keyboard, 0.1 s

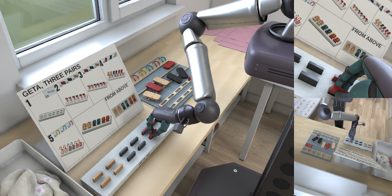R 24 652 638, -32 95 6, -74 -29 60, 4, tips 14 37 125, 23 55 125, 6 56 125, -10 43 56, -22 42 51. Base. Camera 703, 0 61 79, 100 0 0

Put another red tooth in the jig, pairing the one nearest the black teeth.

> d2 x4
